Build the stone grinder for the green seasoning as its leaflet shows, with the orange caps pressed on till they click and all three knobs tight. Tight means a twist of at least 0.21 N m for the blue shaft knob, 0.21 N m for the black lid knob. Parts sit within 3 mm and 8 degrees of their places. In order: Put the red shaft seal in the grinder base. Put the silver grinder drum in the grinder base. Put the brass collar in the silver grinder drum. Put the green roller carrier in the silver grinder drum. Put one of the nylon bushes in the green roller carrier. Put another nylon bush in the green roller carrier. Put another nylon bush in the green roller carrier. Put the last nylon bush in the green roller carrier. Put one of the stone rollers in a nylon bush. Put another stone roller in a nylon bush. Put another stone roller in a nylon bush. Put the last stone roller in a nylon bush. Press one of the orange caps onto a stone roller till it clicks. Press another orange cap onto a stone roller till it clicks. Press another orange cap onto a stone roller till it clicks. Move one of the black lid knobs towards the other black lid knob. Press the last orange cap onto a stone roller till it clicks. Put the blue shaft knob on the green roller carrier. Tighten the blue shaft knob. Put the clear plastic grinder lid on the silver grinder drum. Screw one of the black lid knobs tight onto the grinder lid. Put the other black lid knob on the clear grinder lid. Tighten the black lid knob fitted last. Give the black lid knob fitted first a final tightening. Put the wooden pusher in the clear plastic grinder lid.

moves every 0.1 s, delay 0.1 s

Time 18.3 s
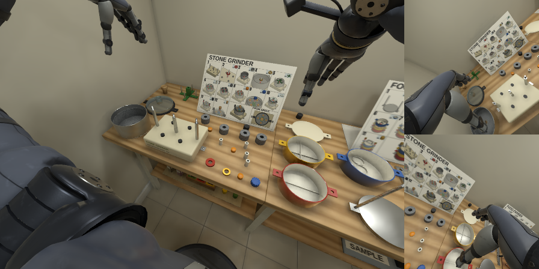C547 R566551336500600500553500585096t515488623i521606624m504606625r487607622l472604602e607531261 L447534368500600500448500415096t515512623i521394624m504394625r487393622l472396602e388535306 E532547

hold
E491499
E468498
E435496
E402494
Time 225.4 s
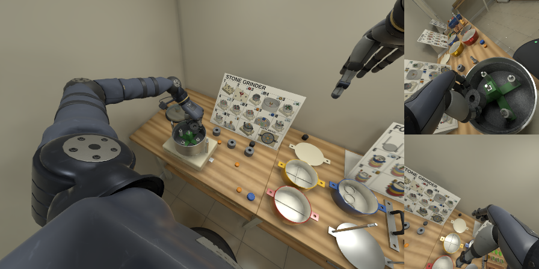C552 R580549327500600500564500577096t515488623i521606624m504606625r487607622l472604602e611530247 L491643375502600502413501549024t516480625i515426625m506455563r490457556l478458551e417569338 E540552

L500502500
L500502499
L500502499
L500502500
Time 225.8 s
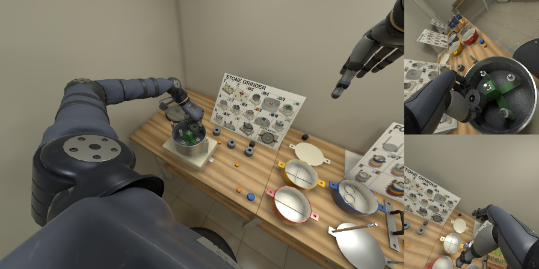C552 R580549327500600500564500577096t515488623i521606624m504606625r487607622l472604602e611530247 L491644375502600502413501549024t516480625i515426625m506455563r490457556l478458551e417569338 E540552

L500501500
L500501500
L500502500
L500502500
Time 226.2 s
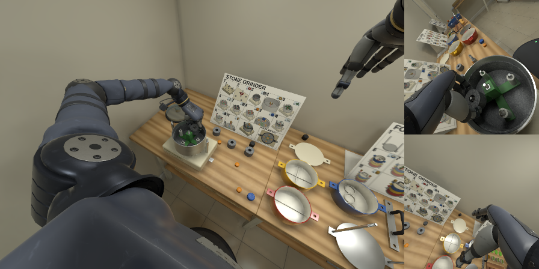C552 R580549327500600500564500577096t515488623i521606624m504606625r487607622l472604602e611530247 L491645375501600502413501549024t515480625i515426625m506455563r490457556l478458551e418570338 E540552

L501502499
L501502499
hold
L500501500
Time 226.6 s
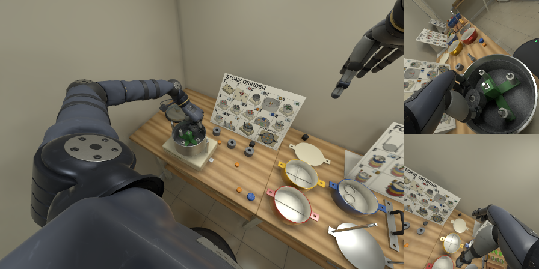C552 R580549327500600500564500577096t515488623i521606624m504606625r487607622l472604602e611530247 L491646375502600502413501549024t515480625i515426625m506455563r490457556l478458551e418570339 E540552

L500502500
L500502500
L500502500
L500502500
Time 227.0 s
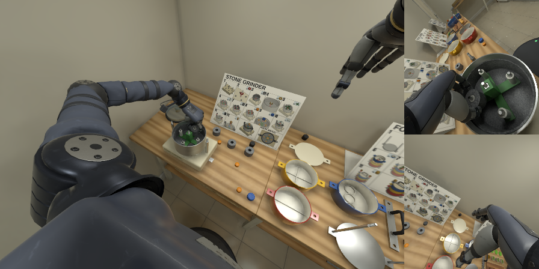C552 R580549327500600500564500577096t515488623i521606624m504606625r487607622l472604602e611530247 L491647375502600502413501549024t516480625i515426625m506455563r490457556l478458551e418571339 E540552

L499502499
L499502499
hold
L500503500
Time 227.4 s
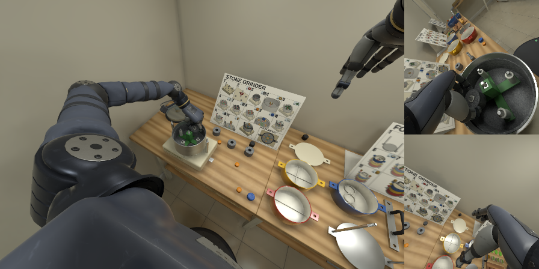C552 R580549327500600500564500577096t515488623i521606624m504606625r487607622l472604602e611530248 L491648375502600502413501549024t515480624i515426625m506455563r490457556l478458551e418571339 E540552

hold
hold
hold
L499502500
L500500500
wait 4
Lt502485497i501515497
Lt501494499i501506499
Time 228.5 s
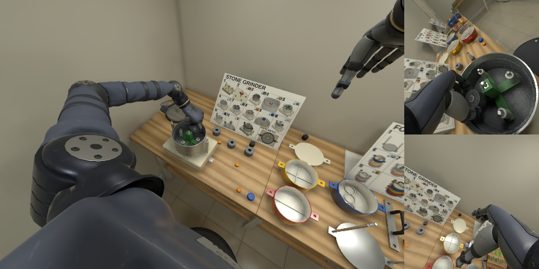C552 R580549327500600500564500577096t515488623i521606624m504606625r487607622l472604602e611530247 L491648375502600502413501549024t515480624i515426625m506455563r490457556l478458551e419571339 E540552

Lt500501500i500499500
Lt500502500i500498500
Lt500503500i500497500
Lt500504500i500496500
Li500496500m500501504r500501502l501502502
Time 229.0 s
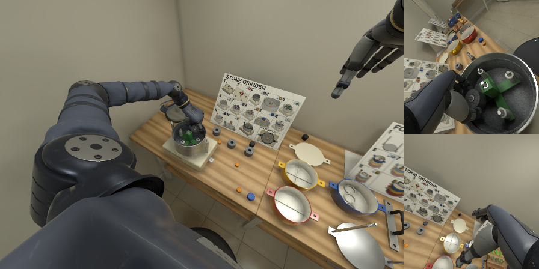C552 R580549327500600500564500577096t515488623i521606624m504606625r487607622l472604602e611530247 L491648375501600502413501549029t515483624i515424625m506455563r490457556l478458551e419571339 E540552

Li500498500m500500506r500502506l500501503
Lm500500506r500501505l501502506
Lm500500506
Lm500501505r500500502l500500503
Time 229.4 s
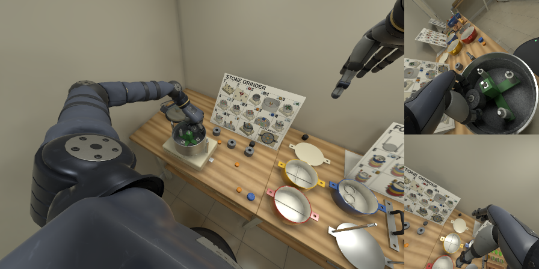C552 R580549327500600500564500577096t515488623i521606624m504606625r487607622l472604602e611530247 L491648375502600502413501549033t515486624i515420625m506456569r490459561l478460555e419571339 E540552

Lr500500502l500500502
Lr500500502l500500502
L500500500m500500501r500500502
hold
Lr500501501
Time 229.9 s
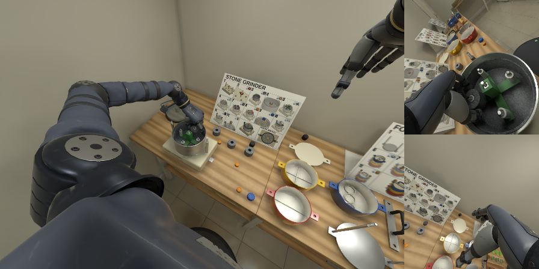C552 R580549327500600500564500577096t515488623i521606624m504606625r487607622l472604602e611530247 L491648375502600502413501549033t515486624i515420625m506457574r490459565l479460559e419571339 E540552

L500497500r500501501
L500492500r500501502
L500484500
L500477500
L501471500
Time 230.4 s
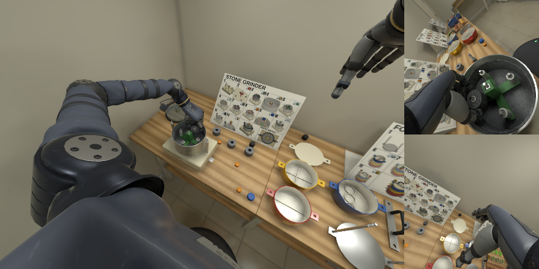C552 R580549327500600500564500577096t515488623i521606624m504606625r487607622l472604602e611530247 L491644375501600502413500549033t515486624i515420625m506457574r490460566l479460559e418570338 E540552

L501468500r500500499
L507472498
L516481496
L524491494
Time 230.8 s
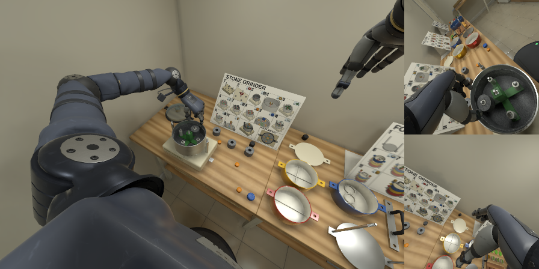C552 R580549327500600500564500577096t515488623i521606624m504606625r487607622l472604602e611530247 L492632375502600502413501549033t515486624i515420625m506457574r490460566l479460559e416566338 E540552

L531498492
L534501492
L535502491
L534502490e520505509
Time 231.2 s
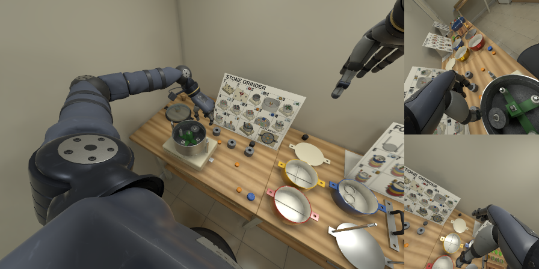C552 R580549327500600500564500577096t515488623i521606624m504606625r487607622l472604602e611530247 L505630372501600502413500549033t515486624i515420625m506457574r490460566l479460559e422568341 E540552

L534502490
L534501491
L534501491
L534503492
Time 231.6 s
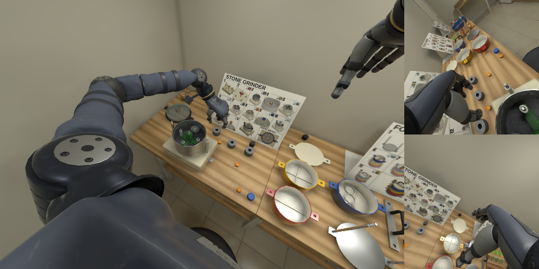C552 R580549327500600500564500577096t515488623i521606624m504606625r487607622l472604602e611530247 L520631368501600501413500549033t515486624i515420625m506457574r490460566l479460559e431571345 E540552

L533506492
L531510492500499500500
L530514493500498500500
L530517493500498500500e525508503
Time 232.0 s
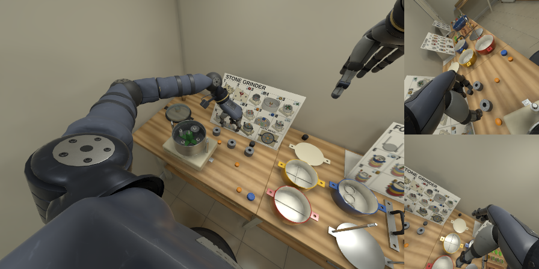C552 R580549327500600500564500577096t515488623i521606624m504606625r487607622l472604602e611530247 L536634364501600501412500548033t515486624i515420625m506457574r490460566l479460559e445577348 E540552

L529518493500498500500e526508502
L529518493500498500500e526509500
L528519492
L528519491500498500500
